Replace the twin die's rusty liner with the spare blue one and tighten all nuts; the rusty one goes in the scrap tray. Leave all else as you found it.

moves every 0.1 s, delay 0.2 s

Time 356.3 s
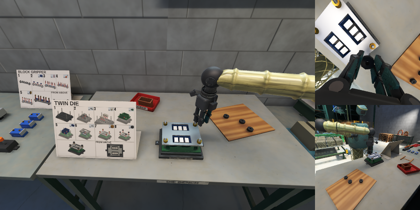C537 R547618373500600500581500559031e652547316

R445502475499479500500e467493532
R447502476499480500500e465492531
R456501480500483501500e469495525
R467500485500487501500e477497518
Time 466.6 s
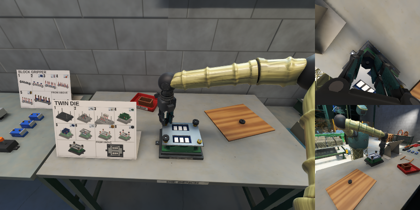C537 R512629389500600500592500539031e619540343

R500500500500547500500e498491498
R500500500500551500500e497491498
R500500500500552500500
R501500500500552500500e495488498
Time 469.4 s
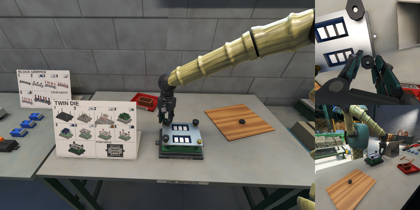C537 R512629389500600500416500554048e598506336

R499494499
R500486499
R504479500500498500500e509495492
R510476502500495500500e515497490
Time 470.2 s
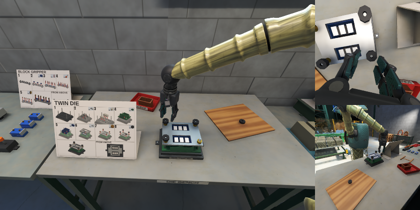C537 R522619390500600500409500542048e609505330

R557501511500474499500e546521482
R557501511500474499500e544521480
R557501511500474499500e541521480
R557501510500474499500e538520479
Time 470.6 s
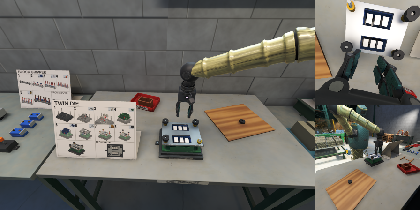C537 R546619395500600500400500505048e629514322

R557503510500474500500e535521479
R557505511500474500503e533522479
R556509511500473499500e529522481
R555513511500473499500e526523483
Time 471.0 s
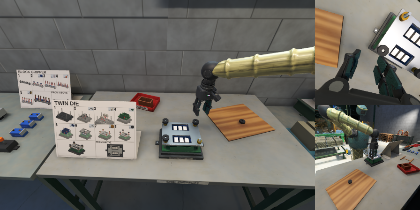C537 R571621399499600500406499466050e645524313

R554516511500474499500e523523485
R554518511501474499500e520522486
R554519511501474499500e518521487
R553520510500474500500e516521488
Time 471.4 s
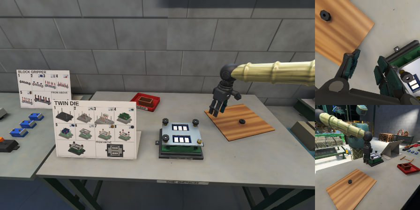C537 R595628403500600500426500432051e655534305

R553520510500473500500e514520489
R553519510501473499500e512519491
R552518510501474499500e510518493
R551518510501476499500e508516495
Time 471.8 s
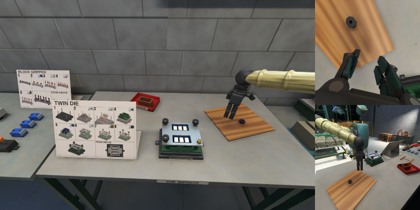C537 R619636407499600500458499409051e661543300

R542516508500480499500e506515497
R531511507500484499500e504510497
R519506505501489499500
R510503503501494499500
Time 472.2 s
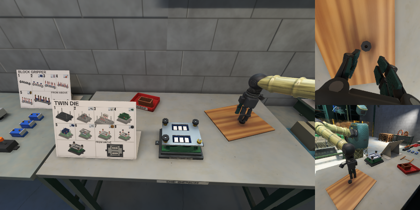C537 R637643410500600499488499401051e664549299

R505501501500497500500
R502500500
R501500500
R500499500501500499500
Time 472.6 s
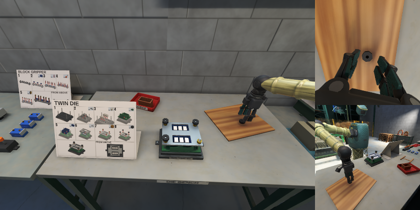C537 R641644411499600500494500400051e664550299

R499499500
hold
hold
R499504500
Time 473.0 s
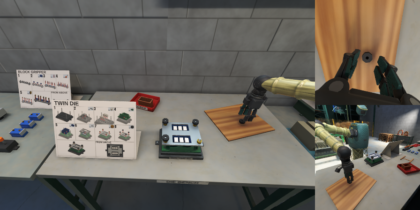C537 R641644411500600500494500400051e664550299

R498510500500500500497
R498517500
R498521500
R499518500
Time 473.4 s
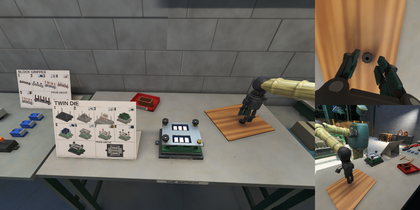C537 R641649411500600500494500400048e664551300

R499512500
R499505500
R499501499500500500500
hold
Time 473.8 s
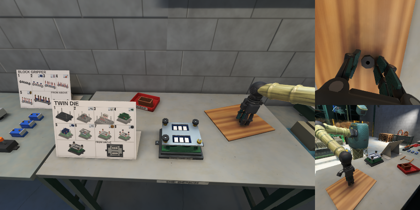C537 R640655411500600500494500400048e663552302

R500499500500500500472
R500499500
hold
hold
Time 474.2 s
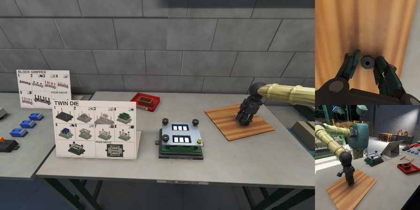C537 R641655411500600500494500400031e663552302

hold
hold
R499492500
R499483499e503499495
R496474497500497500500
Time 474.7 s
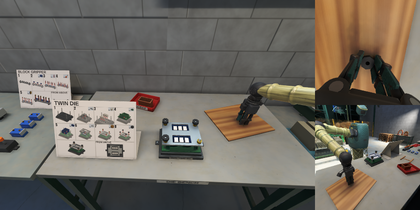C537 R641654411500600500494500400031e663552301

R490470494500493500500
R479472487500484500500
R469479480500475500500
R460483473499468500500
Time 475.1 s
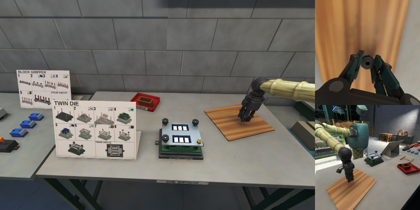C537 R638644409500600501502501400031e665549297

R455483470499464500500e506497487
R453482469499462500500e505500490
R453482468499461500500
R452482468499461501500
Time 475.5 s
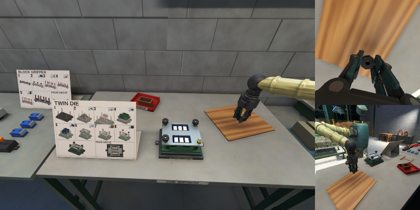C537 R618635396501600501555500416031e668548291

R452483468499462501500
R452482468499462500500e499494499
R452482468499461500500e497493502
R453483469499461501500e495490504
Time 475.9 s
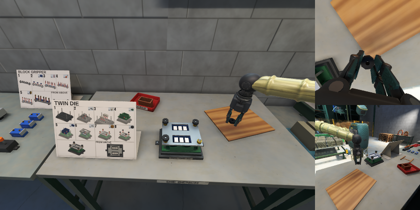C537 R598628383501600501591500459031e668545289

R452483469499461501500e493489507
R452485468499462500500e491490511
R452489467499462500500e489490514
R453494469499462501500e488488515
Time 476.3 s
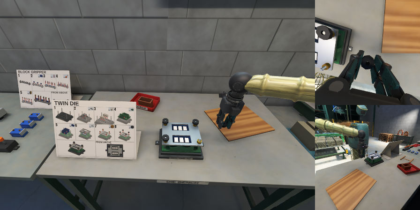C537 R580621372500600501600500509031e665540292

R456498471499465501500e486490518
R464500477499473501500e487493517
R474501483499480501500e490496513
R483501489499487501500e493498509
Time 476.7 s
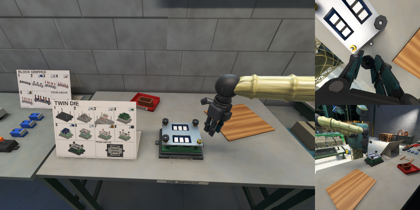C537 R561619359501600501582499558031e660536299

R490501493499493500500
R495501496500496500500
R497500498
hold
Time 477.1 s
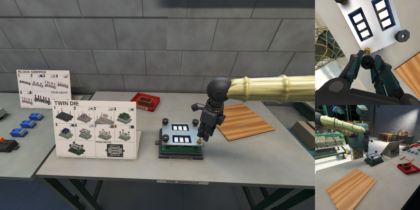C537 R554619355500600500570500571031e658535301

hold
hold
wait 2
R496504503
R494508505
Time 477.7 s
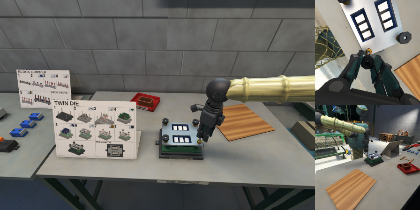C537 R554619355500600500570500571031e658535301

R493511506
R494511504
R497509502
R499507501
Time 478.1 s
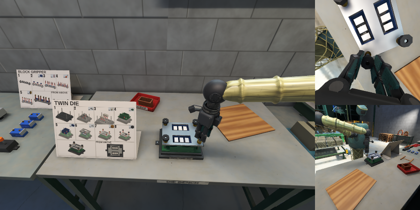C537 R552624357500600500570500572031e655534306

R500507500
R500506500
hold
hold
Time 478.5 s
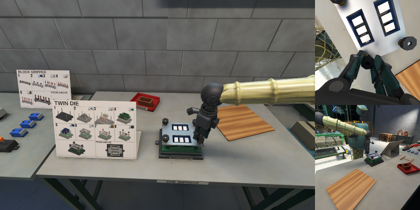C537 R552627357500600500570500571031e655535307

hold
R499502500
R499504500500503500500
R499503500500521500500e500502501
R499501500500540500500
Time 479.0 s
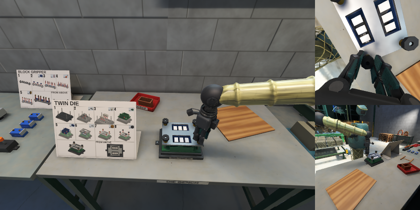C537 R552628357500600500571500570031e655535307

R500501500500549500500e498496500
R500502500500551500500
R500501500500551500500e498495500
R500502500500551500500
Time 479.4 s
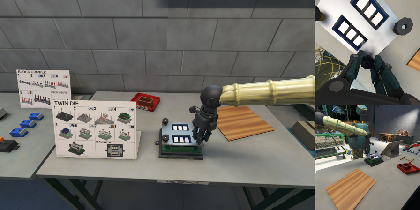C537 R552628357500600500599500512031e654534307

R500501500500551500500e498493499
R500502500500552500500
R500502500500552500500e498495500
R500502500500551500500
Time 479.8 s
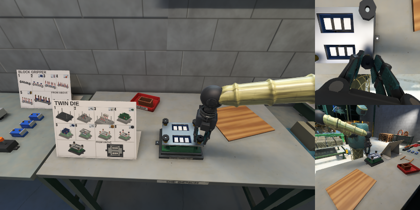C537 R552628357500600500580500440031e653531307

R500501500500551500500e496494500
R500502500501551500500
R500502500501551500500e496493500
R500502500500551499500
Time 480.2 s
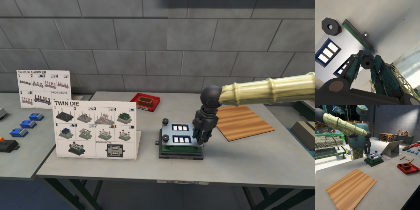C537 R552628357500600500525500403031e652527307

R500502500500551499500e496492500
R500502500500551499500
R500501500500551499500e495491500
R500502500500551499500
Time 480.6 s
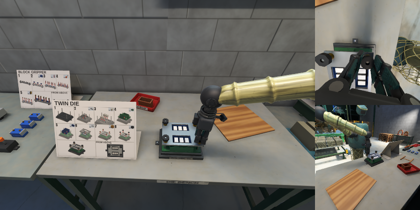C537 R552628358500600500452500412031e650524306

R500502500500552499500e494489501
R500502500500553499500
R500502500500553499500e492488501
R500502500500553499500
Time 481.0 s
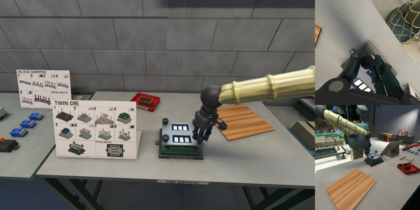C537 R552628358500600500404500471031e647519306

R500502500500554499500e491487501
R500502500500554499500
R500502500500553499500e489485501
R500502500500553499500
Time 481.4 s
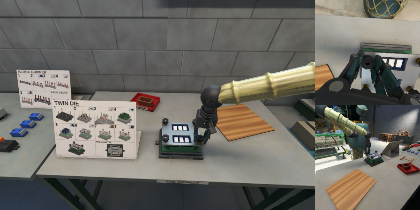C537 R552628358500600500412499548031e644514306

R500502500499554500500e488484500
R500502500500554500500e487484500
R500502500500553499500e486483500
R500502500499539500500
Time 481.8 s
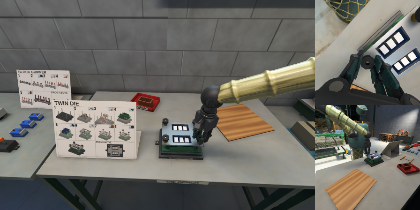C537 R552628358499600500473499596031e639507305

R500501500500518500500
hold
hold
R500501500499500500514
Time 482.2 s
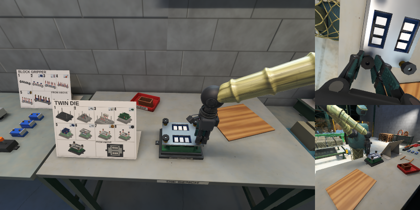C537 R552628357500600500518500598031e636503305

hold
hold
hold
R499500500
